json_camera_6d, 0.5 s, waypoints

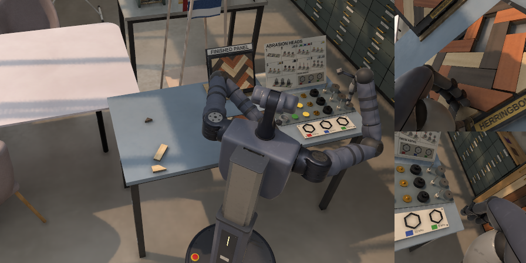R 733 -169 1839, -5 69 72, 47 -62 63, 96, tips 15 -12 123, 21 106 124, 4 106 125, -13 107 122, -28 104 102. L 288 29 2055, -5 69 72, 30 70 -65, 13, tips 15 -30 124, 23 -58 126, 5 -60 125, -10 -43 56, -22 -42 51. Base. Camera 1530, 5 -69 -72
{"right": {"position": [0.733, -0.169, 1.839], "rotation": [-0.883, -0.364, 0.295, 0.467, -0.620, 0.630], "gripper": 0.096, "thumb": [0.015, -0.012, 0.123], "index": [0.021, 0.106, 0.124], "middle": [0.004, 0.106, 0.125], "ring": [-0.013, 0.107, 0.122], "little": [-0.028, 0.104, 0.102]}, "left": {"position": [0.288, 0.029, 2.055], "rotation": [0.954, -0.183, 0.237, 0.296, 0.696, -0.654], "gripper": 0.013, "thumb": [0.015, -0.030, 0.124], "index": [0.023, -0.058, 0.126], "middle": [0.005, -0.060, 0.125], "ring": [-0.010, -0.043, 0.056], "little": [-0.022, -0.042, 0.051]}, "base": [0.000, 0.000, 0.000]}

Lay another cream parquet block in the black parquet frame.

{"right": {"position": [0.733, -0.169, 1.839], "rotation": [-0.883, -0.364, 0.295, 0.467, -0.620, 0.630], "gripper": 0.096, "thumb": [0.015, -0.012, 0.123], "index": [0.021, 0.106, 0.124], "middle": [0.004, 0.106, 0.125], "ring": [-0.013, 0.107, 0.122], "little": [-0.028, 0.104, 0.102]}, "left": {"position": [0.288, 0.031, 2.059], "rotation": [0.957, -0.176, 0.229, 0.285, 0.697, -0.658], "gripper": 0.000, "thumb": [0.015, -0.041, 0.121], "index": [0.022, -0.052, 0.123], "middle": [0.005, -0.055, 0.123], "ring": [-0.010, -0.043, 0.056], "little": [-0.022, -0.042, 0.051]}, "base": [0.000, 0.000, 0.000]}
